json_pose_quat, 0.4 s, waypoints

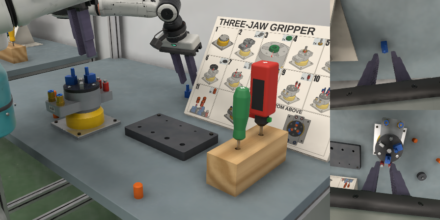R 352 79 207, 13 3 -99, -24 97 0, 26. L 693 113 59, 36 16 -92, -41 91 0, 33. Base. Camera 53 -853 414, 46 81 -37, 86 -50 -3
{"right": {"position": [0.352, 0.079, 0.207], "rotation": [0.067, -0.122, 0.990, 0.007], "gripper": 0.026}, "left": {"position": [0.693, 0.113, 0.059], "rotation": [0.197, -0.205, 0.958, 0.041], "gripper": 0.033}, "base": [0.000, 0.000, 0.000]}

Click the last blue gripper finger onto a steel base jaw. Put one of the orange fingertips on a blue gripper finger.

{"right": {"position": [0.341, -0.012, 0.199], "rotation": [0.052, -0.123, 0.991, 0.003]}}
